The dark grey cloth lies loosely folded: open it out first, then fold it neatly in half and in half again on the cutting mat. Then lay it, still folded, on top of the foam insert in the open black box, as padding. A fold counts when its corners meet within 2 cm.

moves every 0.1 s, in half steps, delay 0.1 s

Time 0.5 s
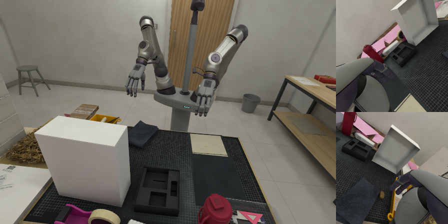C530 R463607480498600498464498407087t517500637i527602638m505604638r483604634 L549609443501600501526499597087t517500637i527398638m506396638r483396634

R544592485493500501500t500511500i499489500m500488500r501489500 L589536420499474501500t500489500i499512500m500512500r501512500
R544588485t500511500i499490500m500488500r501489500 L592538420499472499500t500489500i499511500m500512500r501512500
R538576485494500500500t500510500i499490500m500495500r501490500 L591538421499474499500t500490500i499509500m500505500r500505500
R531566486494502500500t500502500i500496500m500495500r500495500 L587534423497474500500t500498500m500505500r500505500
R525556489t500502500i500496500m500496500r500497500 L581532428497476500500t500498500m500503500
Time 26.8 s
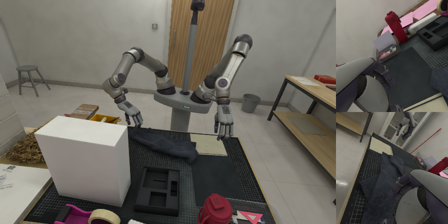C530 R459645455501600503587501451050t516518637i525584638m505584638r485585634 L570632425500600499490501599042t516478637i525419638m506419638r485418634

R507494499524534535500 L459510535500504500500
R507494501520536537500 L459510535500504500500
R506496503514536537500 L460508534501504499500
R506496503508538537500 L462508532501506499500
R506496506501538535500 L465508530
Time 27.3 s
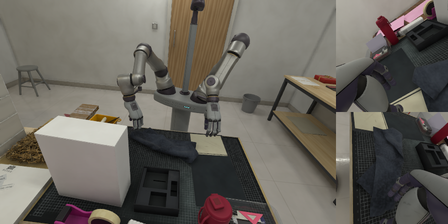C530 R460644456475593528561538430050t516518637i525584638m505584638r485585634 L559635434500600500494500600042t516478637i525419638m506419638r485418634

R506494506496540535500 L467508527501504501500
R504492510486540531500 L470506524
R503492511477540525500 L473506521500502500500
R503490514470540515500 L476506521500502500500
R503490514466538506500 L480506517500502500500
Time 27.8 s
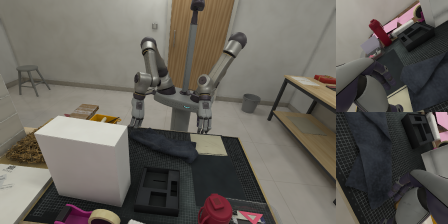C530 R460641459461586534517543411050t516518637i525584638m505584638r485585634 L550636441500600500497500600042t516478637i525419638m506419638r485418634

R499490516463536494500 L483502514500502500500
R497492514462534484500 L484502513500502500500
R497490514465532476500 L490502507
R496490516468532470500
R494490514472534466500 L500500500
